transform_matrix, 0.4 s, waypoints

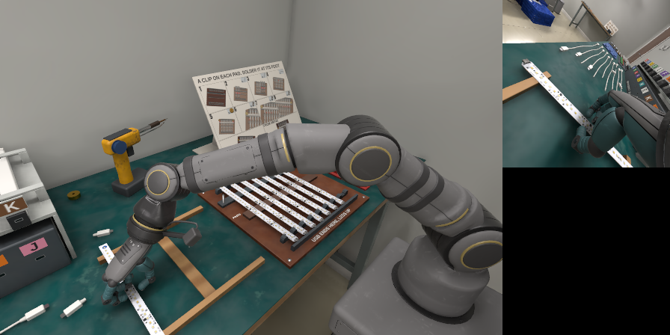R 416 468 -1, 0 0 -100, -1 100 0, 10, tips 15 24 90, 14 56 92, 5 37 62. Base. Camera 61 520 450, 62 -59 -52, -68 -74 2
matrix: -1.000 -0.009 -0.001 0.416 -0.009 1.000 -0.003 0.468 0.001 -0.003 -1.000 -0.001; gripper: 0.010; thumb: 0.015 0.024 0.090; index: 0.014 0.056 0.092; middle: 0.005 0.037 0.062
base: 0.000 0.000 0.000

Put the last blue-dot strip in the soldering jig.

matrix: -1.000 -0.008 -0.005 0.416 -0.008 1.000 -0.001 0.468 0.005 -0.001 -1.000 -0.001; gripper: 0.003; thumb: 0.015 0.029 0.090; index: 0.015 0.051 0.092
base: 0.000 0.000 0.001
